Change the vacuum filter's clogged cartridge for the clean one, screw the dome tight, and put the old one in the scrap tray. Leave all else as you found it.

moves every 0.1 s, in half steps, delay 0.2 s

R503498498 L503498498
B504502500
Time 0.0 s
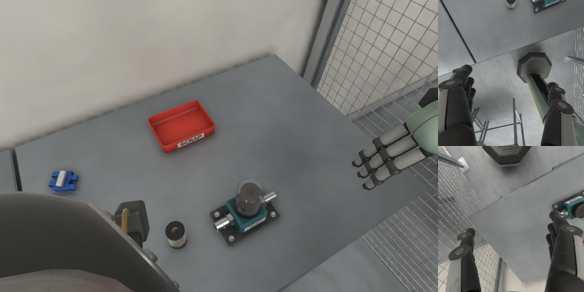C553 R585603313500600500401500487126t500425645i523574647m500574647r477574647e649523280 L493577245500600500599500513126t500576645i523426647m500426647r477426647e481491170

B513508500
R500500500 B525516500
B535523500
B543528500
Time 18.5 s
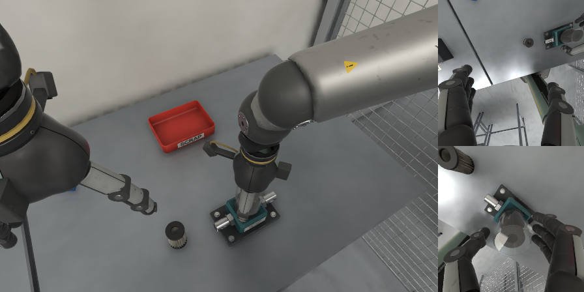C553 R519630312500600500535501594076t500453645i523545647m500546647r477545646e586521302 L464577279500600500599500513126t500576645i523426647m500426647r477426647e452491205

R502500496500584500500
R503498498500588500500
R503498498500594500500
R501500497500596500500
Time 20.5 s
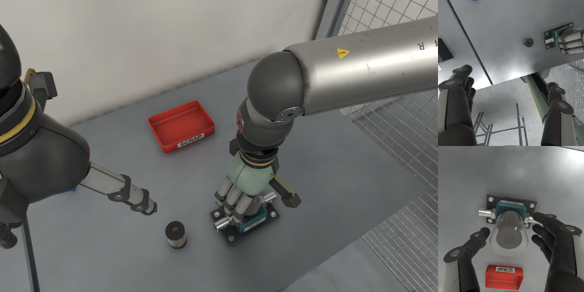C553 R519630312501600500422500438076t500453645i523545647m500546647r477545646e589534308 L464577279500600500599500513126t500576645i523426647m500426647r477426647e451491205

R502498499500586500500e497498499
R503498498500584500500e499500498
R504500500500578500500
R503498498500574500500e500502500
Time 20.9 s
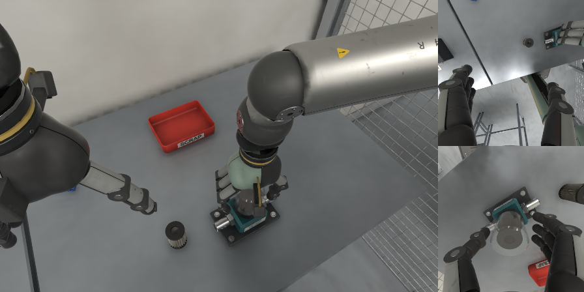C553 R519631312500600500400500500076t500453645i523545647m500546647r477545646e589534308 L464577279500600500599500513126t500576645i523426647m500426647r477426647e451491205

R503498498500570500500
R502498499500562500500
R502500499500554500500e499512503
R503498498500548500500e497500499
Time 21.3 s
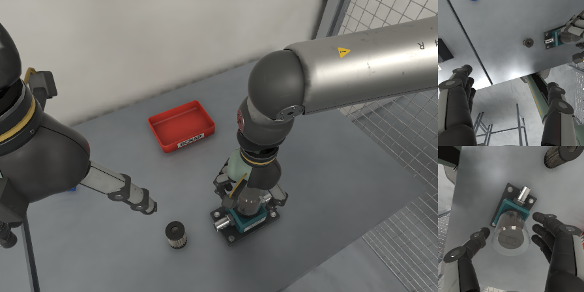C553 R519631312500600499415501552076t500453645i523545647m500546647r477545646e589535309 L464577279500600500599500513126t500576645i523426647m500426647r477426647e452491205

R502498496501528502500
hold
hold
hold
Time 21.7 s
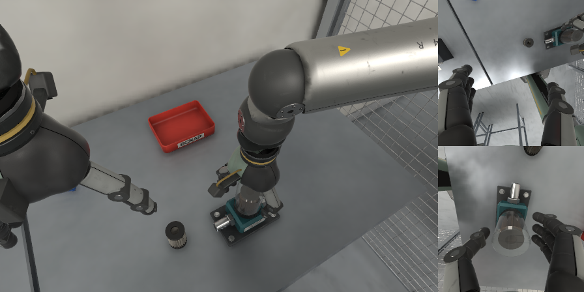C553 R519630312500600499433500574076t500453645i523545647m500546647r477545646e589536309 L464577279500600500599500513126t500576645i523426647m500426647r477426647e451491205

Rt500503500i500497500m500497500r500496500
Rt500504500i500495500m500495500r500495500
Rt500505500m500495500r500495500
Rt500505500i500495500m500495500r500495500
Rt500505500i500495500m500495500r500495500
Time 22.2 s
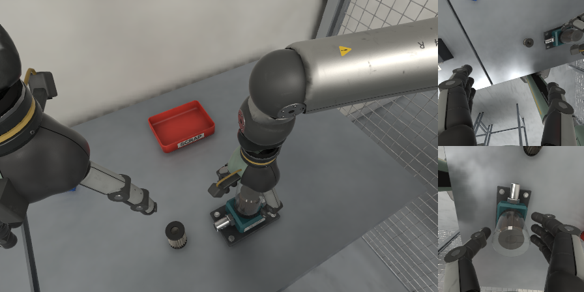C553 R519630312500600499433500574070t500455645i523542647m500543647r477542646e590536309 L464577279500600500599500513126t500576645i523426647m500426647r477426647e451491205

Rt500505500i500495500m500495500r500495500
Rt500505500i500495500m500495500r500495500
Rt500505500i500495500m500495500r500495500
Rt500505500i500495500m500495500r500495500
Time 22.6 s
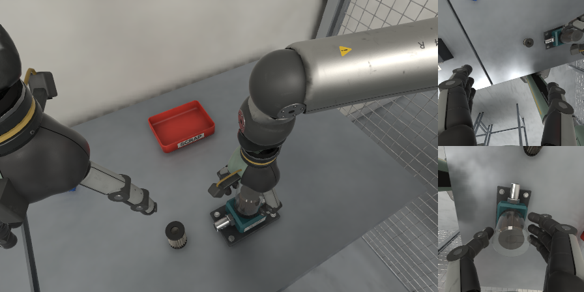C553 R519630312500600500433500574059t500460645i523537647m500537647r477536646e590536309 L464577279500600500599500513126t500576645i523426647m500426647r477426647e451491205

Rt500505500i500495500m500500499r500495500
Rt500499500i500495500r500495500
Rt500499500i500495500r500495500
Ri500495500r500495500
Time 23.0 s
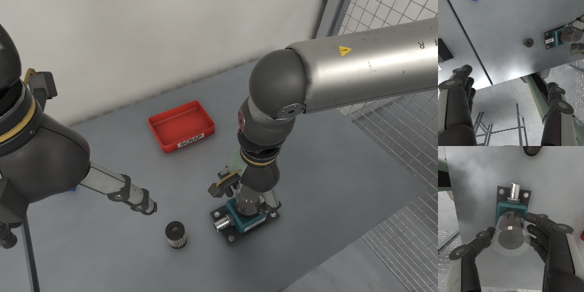C553 R519630312500600499433500574055t500464645i523531647m500536647r477531647e590536309 L464577279500600500599500513126t500576645i523426647m500426647r477426647e451491205

Ri500495500m500500501r500501500
Ri500495500r500501500
Ri500499500r500499500
Rt500513498i500494498m500493499r500492498
R503498498500492500500t500525493i500487496m500487497r500486496
R503500498500476500500t500534489i500482494m500482496r500481495
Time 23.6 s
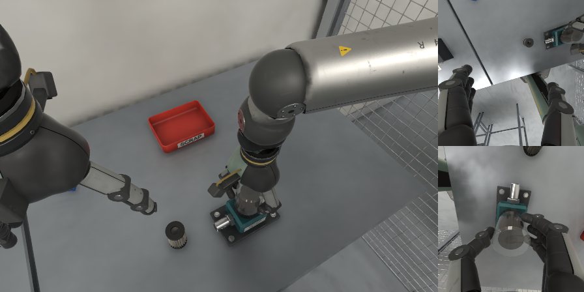C553 R519630312500600500433500574057t500462645i523526647m500537647r477530647e590536309 L464577279500600500599500513126t500576645i523426647m500426647r477426647e451491205

R503498498502462499500t500532489
R503498498500456500500t500533489i500482495m500482497r500481495
R502498499500452500500e492482491
R502498499500450500500i500483495
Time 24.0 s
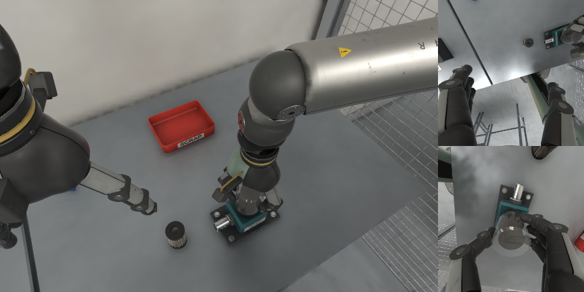C553 R519631312500600500422500562051t500466644i523524646m500534646r477527646e589535309 L464577279500600500599500513126t500576645i523426647m500426647r477426647e451491205

R502498499500444500500
R503498501500440500500
R503498501500438500500
R500498500500436500500
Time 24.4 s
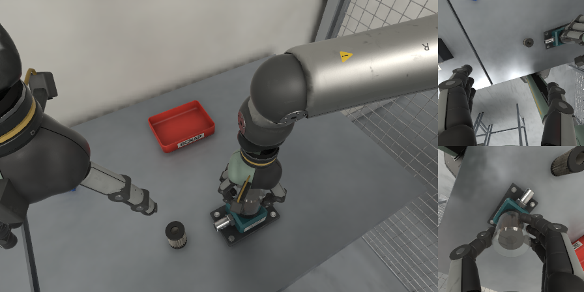C553 R519631312500600500404500528051t500466644i523523646m500534647r477527646e588531307 L464577279500600500599500513126t500576645i523426647m500426647r477426647e452491205

R500498500500432500500e488476484
R500498500500430500500
R500498500500426500500
R499496498501426502500
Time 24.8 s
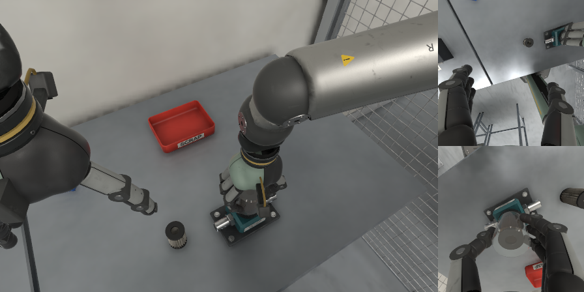C553 R519631312500600499402500480051t500466644i523523646m500534647r477527646e588527305 L464577279500600500599500513126t500576645i523426647m500426647r477426647e452491205

R499496498501424502500
R499496498500420500500e490490492
R499496498500420500500e495502499
R497496499501420502500
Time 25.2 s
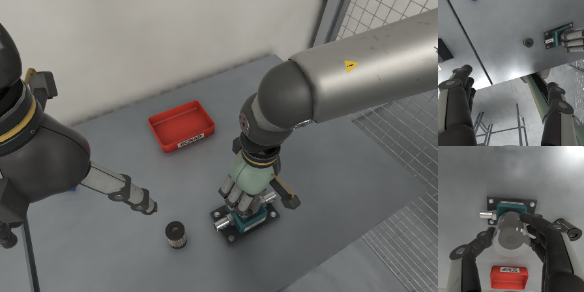C553 R520630312500600500428500431051t500466644i523523646m500534647r477527646e587523303 L464577279500600500599500513126t500576645i523426647m500426647r477426647e452491205

R496496498501418502500e495500496
R498496497500414500500e495502499
R498496497500414500500e497504502
R497496495501416502500
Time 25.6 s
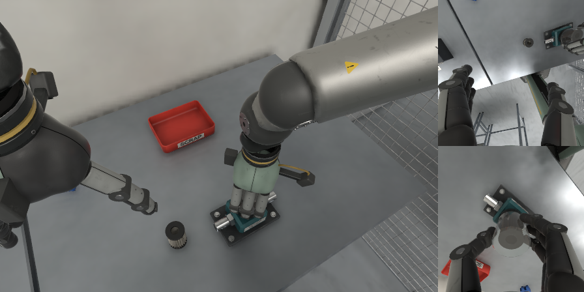C553 R520630312500600500481500402051t500466644i523523646m500534647r477527646e586522303 L464577279500600500599500513126t500576645i523426647m500426647r477426647e452491205

R499496494501414502500e498500497
R499496494500412500500e497506499
R498496492500412500500e497504499
R498496492500416500500e496498498
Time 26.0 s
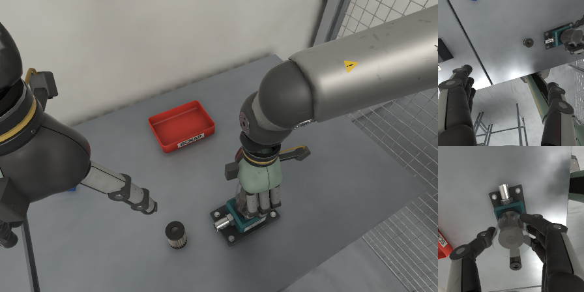C553 R520630313500600500543500410051t500466644i523523646m500534647r477527646e586521303 L464577279500600500599500513126t500576645i523426647m500426647r477426647e452491205

R499494491498416501500e498498497
R499494491498416501500e500504500
R499494491501416502500
R499494491501418502500e497500499
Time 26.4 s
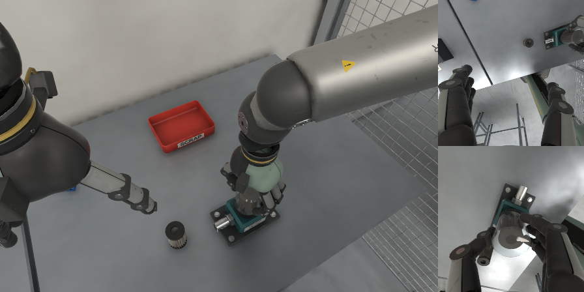C553 R520630313500600500588500453051t500466644i523523646m500534647r477527646e586521302 L464577279500600500599500513126t500576645i523426647m500426647r477426647e452491205

R500494493500418500500
R500494493498422501500e498502501
R503494493498424501500e501504502
R503494493498424501500e502506503
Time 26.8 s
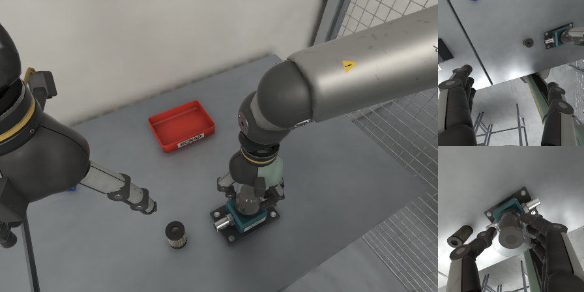C553 R519630313500600501599500513051t500466644i523523646m500534647r477527646e586521302 L464577279500600500599500513126t500576645i523426647m500426647r477426647e452491204

R505492492500428500500
R505492492500430500500e499498498
R506492494500434500500
R504492495498436501500e502504503
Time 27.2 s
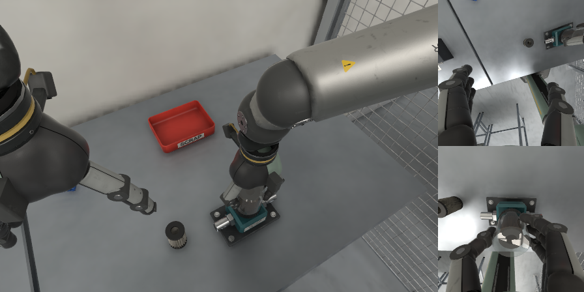C553 R519630313500600500577500564051t500466644i523524646m500534647r477527647e586521302 L463577279500600500599500513126t500576645i523426647m500426647r477426647e452491204

R504492495500438500500e500506504
R504492495500444500500
R504492495500446500500
R504492495498450501500
